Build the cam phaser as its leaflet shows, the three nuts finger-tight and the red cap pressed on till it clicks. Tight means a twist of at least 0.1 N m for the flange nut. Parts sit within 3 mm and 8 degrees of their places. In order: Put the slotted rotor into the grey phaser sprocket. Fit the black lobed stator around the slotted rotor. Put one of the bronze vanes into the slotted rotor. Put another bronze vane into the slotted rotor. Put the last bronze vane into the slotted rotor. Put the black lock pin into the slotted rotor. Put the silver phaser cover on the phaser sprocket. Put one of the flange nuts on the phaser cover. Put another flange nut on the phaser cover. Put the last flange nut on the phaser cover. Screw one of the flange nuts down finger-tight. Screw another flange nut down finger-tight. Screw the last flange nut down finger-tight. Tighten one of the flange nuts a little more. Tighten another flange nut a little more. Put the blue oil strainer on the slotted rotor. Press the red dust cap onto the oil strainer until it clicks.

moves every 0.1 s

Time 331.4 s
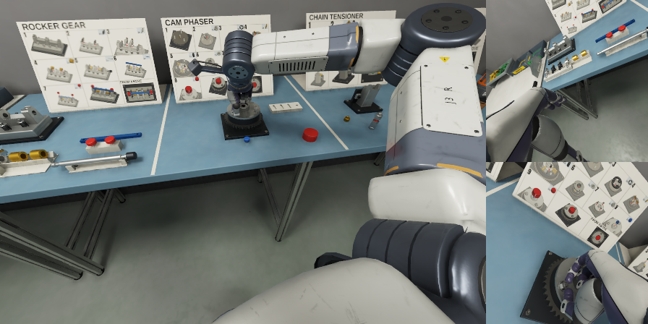C545 R492579381499600500500500600000t513535606i519557608m507545563r490542556l478542550e574521335 L368554253500600500551500414096t515512623i521394624m504394625r487393622l472396602e374549161 E469546

hold
hold
R497501499t507516491i503484489r500501500
R497501499500499499500t503506497i501493496
R497501499500494500500t500499500i500501500r500499500
R497501499500487500500t500496501i500503500r500499500e508502497
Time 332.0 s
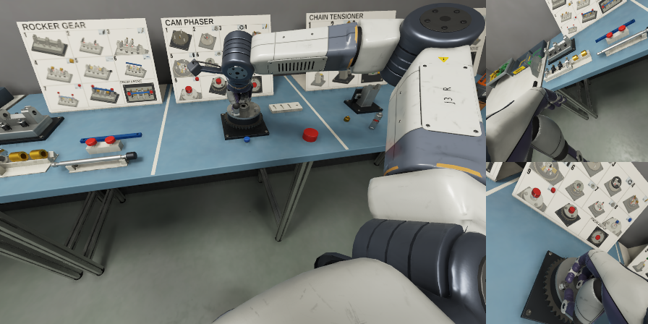C545 R492579381500600500498500600001t512535606i518558608m507545563r490543556l478542550e574522335 L368554253500600500551500414096t515512623i521394624m504394625r487393622l472396602e374549161 E469546

R497501499500473500500t500494501i500505500
R498501500500461500500t502491502i499509500m500499505r500499502l500499501
R500500501500456500500t504496500i499508499m500498507r500499506l501498505
R500499502500454500500i499504499m500498507r500499505l500498504e520515495
R500499502500454500500t503501499m500500506l501498506
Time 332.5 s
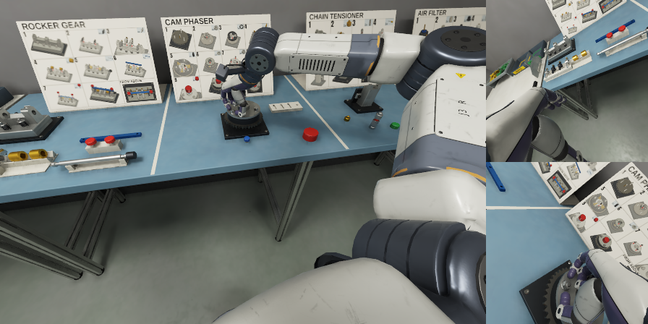C545 R491579381501600499431501573012t516528607i518567607m507542570r490541561l478540555e584528332 L368554253500600500551500414096t515512623i521394624m504394625r487393622l472396602e374549161 E469546

R499499501500458501500i500498500m500501504r500500502
R499500501500472502500m500501503r500500502l501500504
Rr500500502l500500502
Rr500500502l500500502
R500499500500500500500r500500502
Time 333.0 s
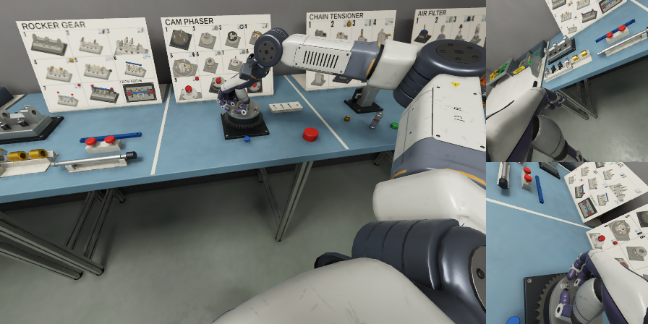C545 R491579381500600500412500547011t517528606i518565608m507543574r490541564l479539559e586532333 L368554253500600500551500414096t515512623i521394624m504394625r487393622l472396602e374549161 E469546

Rr500500502
R500500500
hold
R500496500
R500491500
R500487500
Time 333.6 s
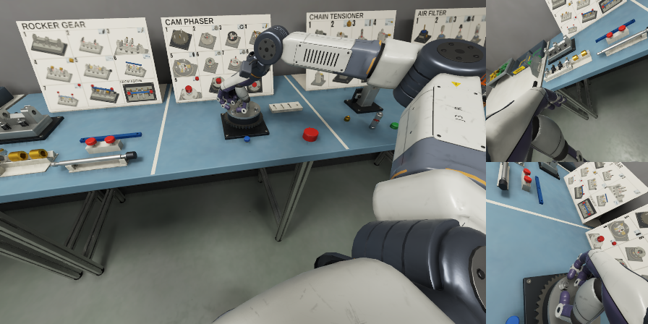C545 R491577381500600500412500547011t517528606i518565608m507543574r490541566l479539560e585532333 L368554253500600500551500414096t515512623i521394624m504394625r487393622l472396602e374549161 E469546

R500486500
R500490500
hold
hold
hold
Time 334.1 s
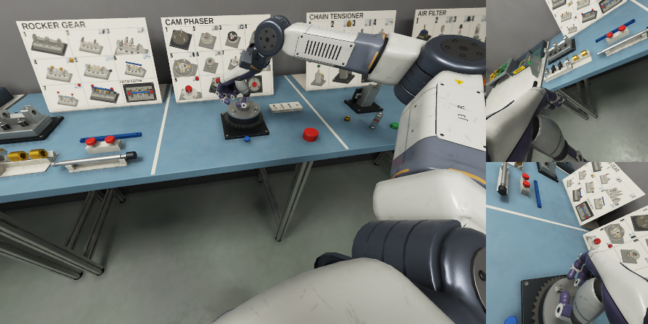C545 R491573381500600500412500547011t517528606i518565608m507543574r490541566l479539560e585531333 L368554253500600500551500414096t515512623i521394624m504394625r487393622l472396602e374549161 E469546

R503495508500497500500e497496501
R505492516500492500500
R506493520500480500500
R506498519500469500500
R506500519500463500500
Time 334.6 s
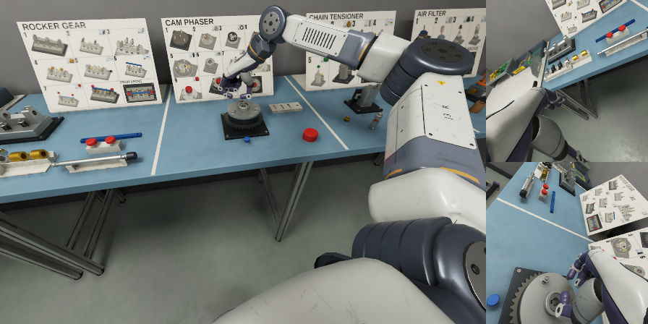C545 R494571389500600500401500516011t517528606i518565608m507543574r490541566l479539560e580533335 L368554253500600500551500414096t515512623i521394624m504394625r487393622l472396602e374549161 E469546

R505501517500462500500
R504501515500461500500e457504516
R504501514501461500500
R504501512501463500500
R503503510500466499500
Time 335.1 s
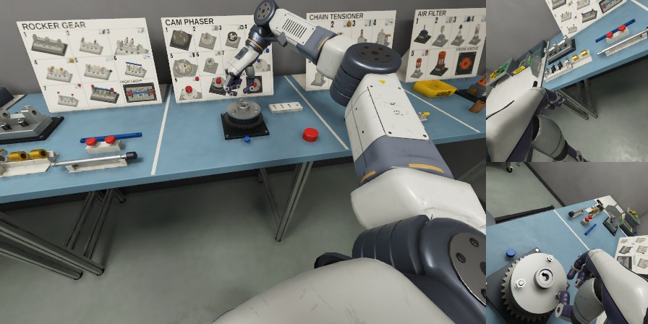C545 R496571397500600500414500450011t517528606i518565608m507543574r490541566l479539560e558536343 L368554253500600500551500414096t515512623i521394624m504394625r487393622l472396602e374549161 E469546

R502504508500472499500
R501506506500478499500
R502505503501485499500
R501503501
hold
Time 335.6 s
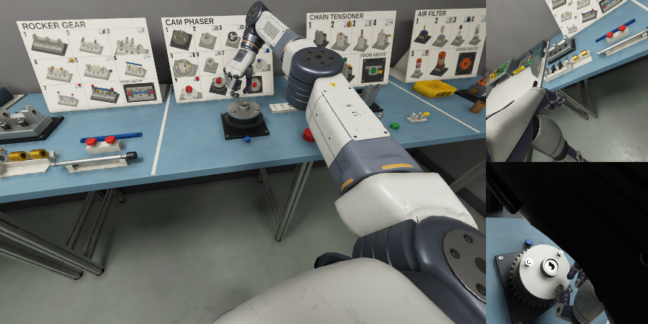C545 R497573399500600501431500427011t517528606i518565608m507543574r490541566l479539560e534538344 L368554253500600500551500414096t515512623i521394624m504394625r487393622l472396602e374549161 E469546

R501500500500500499500
hold
hold
hold
R500507501500502500500
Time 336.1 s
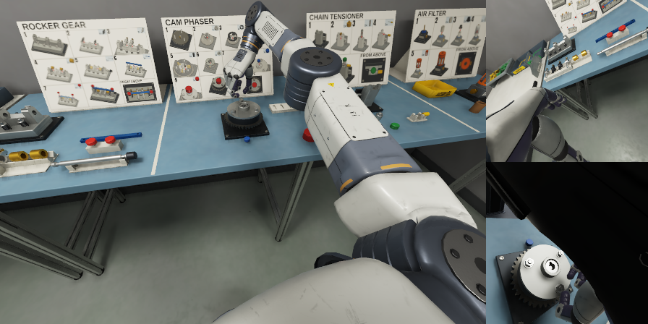C545 R497573399500600500431501427011t517528606i518565608m507543574r490541566l479539560e533538344 L368554253500600500551500414096t515512623i521394624m504394625r487393622l472396602e374549161 E469546

R500514501500504500500
R501515501500504500500
R501511500
R500505500
hold
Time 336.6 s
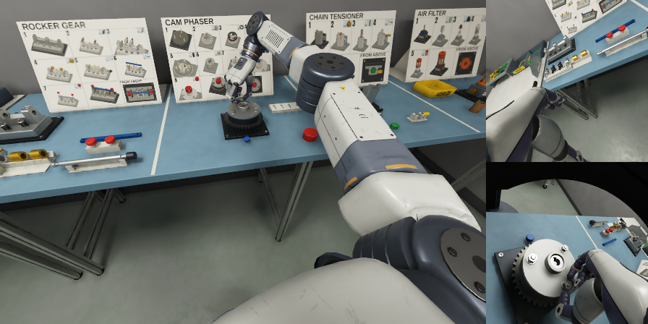C545 R497579399500600501428501430011t517528606i518565608m507543574r490541566l479539560e540540345 L368554253500600500551500414096t515512623i521394624m504394625r487393622l472396602e374549161 E469546

hold
hold
Rt500505500i500495500
hold
hold
Ri501495500
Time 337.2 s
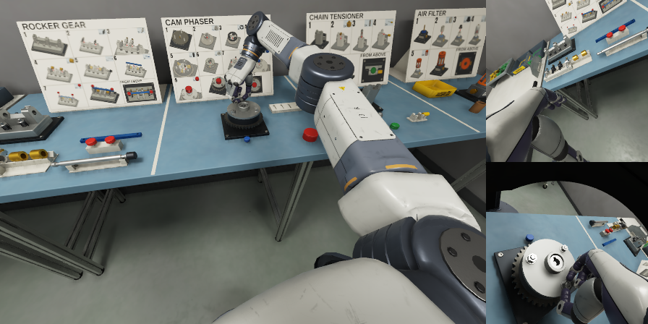C545 R497579399500600501428501430004t517533606i518560608m507543574r490541566l479539560e540540345 L368554253500600500551500414096t515512623i521394624m504394625r487393622l472396602e374549161 E469546

Rt500501500i500495500
Rt500502500i500499500
Ri500501500
Rt501506497i501492496m500500499r500500499l500500499
R500501500t502513492i503484491m500500497r500500497l501500497
Rt503519488i505479486
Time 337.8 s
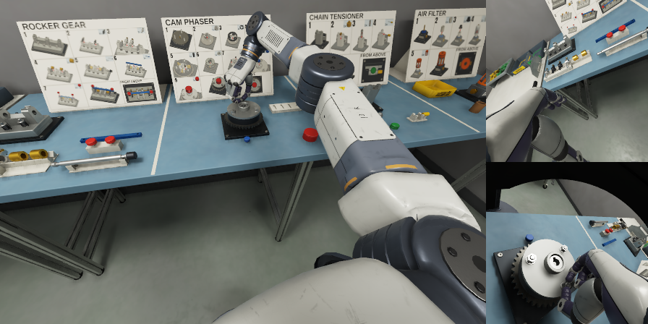C545 R497579399500600501428501430001t518535606i519558608m507543572r490541564l479539558e540540345 L368554253500600500551500414096t515512623i521394624m504394625r487393622l472396602e374549161 E469546

Rt502517490i504482488m500500497r500500497
R501501500500501500500t502519489i504480487m500500497r500500497l501500497
R501500500500503500500t502519488i504479486m500500497
R501501500500506500500i505479486m500500497r500500497
R501501501500510500500m500500497r500500497l500500498e521497500
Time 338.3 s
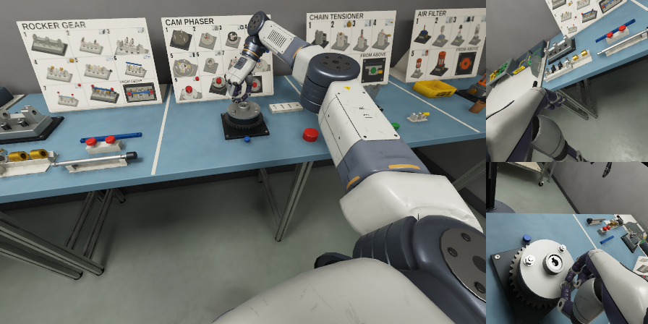C545 R497579399500600500424500435001t518535606i518558609m507543567r491540560l480539555e543540345 L368554253500600500551500414096t515512623i521394624m504394625r487393622l472396602e374549161 E469546

R501501501500517500500
R502501501500524500500t502520488m500500497r499501498l500501498
R502501501500527500500
R502501501500527500500e539496493
R502501500500527500500i505479485m500501498r500501499l500501499
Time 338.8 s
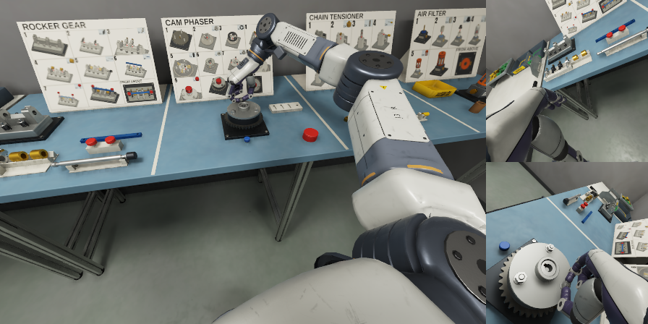C545 R497579399501600500404501471001t518535606i518558609m507544564r490541557l479540552e561539343 L368554253500600500551500414096t515512623i521394624m504394625r487393622l472396602e374549161 E469546

R502501500500527500500
R502501500500527501500
R501501500500527501500m500501500r500501499l500501499
R501501500500527500500e522491490
R501501500500527500500
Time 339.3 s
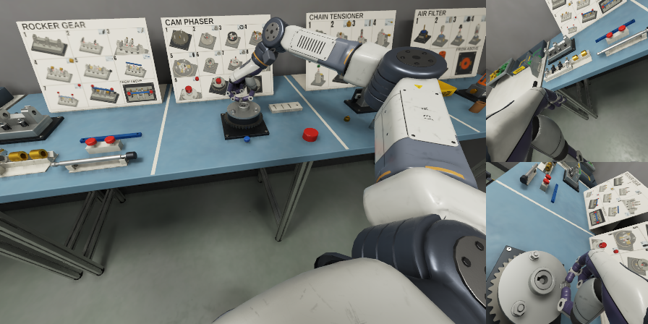C545 R497579399500600500402501519002t517535606i518558609m507545563r490542556l478542551e575536339 L368554253500600500551500414096t515512623i521394624m504394625r487393622l472396602e374549161 E469546

R501501500500527500500
R501501500500525500500
R501501500500519500500
R501501500500512500500
R501501500500506500500
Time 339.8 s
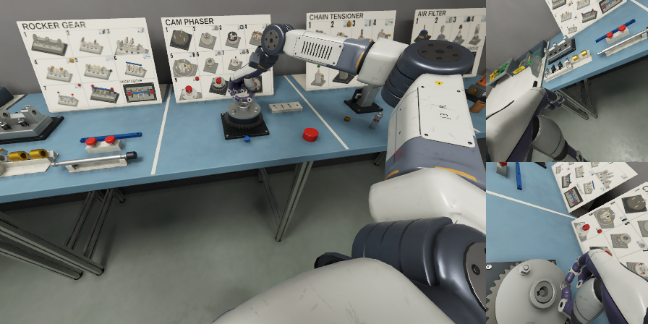C545 R498579399500600500414500550002t516535606i518558609m507545563r490542556l478542551e581533336 L368554253500600500551500414096t515512623i521394624m504394625r487393622l472396602e374549161 E469546

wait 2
Rt503515491i504483489
Rt501505498i501494497
Rt500499500i500501500
Rt500497500i500503500
Rt500494500i499505500
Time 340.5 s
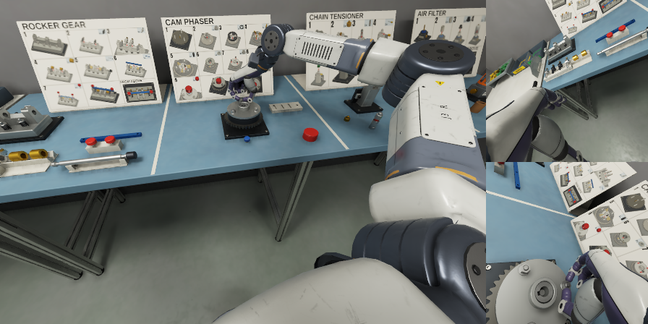C545 R498579399500600500414500551005t516533606i518561609m507545563r490542556l478542551e581533335 L368554253500600500551500414096t515512623i521394624m504394625r487393622l472396602e374549161 E469546

Rt501492500i499508499m500499505r500500503l500498504
Rt501496500m500499506r500499504l500499503
Ri500503499m500500506r500498507l501498506
Rt501501500m499500506r500499504
R500498500i500499500m499499505r500500504l500500503
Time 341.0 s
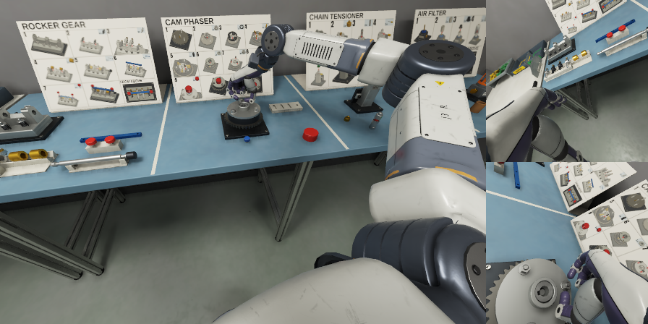C545 R498579399500600500414500551013t517528606i517567608m506544571r490541563l479539557e581533335 L368554253500600500551500414096t515512623i521394624m504394625r487393622l472396602e374549161 E469546

R500497500i500499500m500499504r500500502l500500502
R500494500m500500502r500500502l500500502
R500491500m500500501r500500502
R500488500r500500502
R499487500r500499501
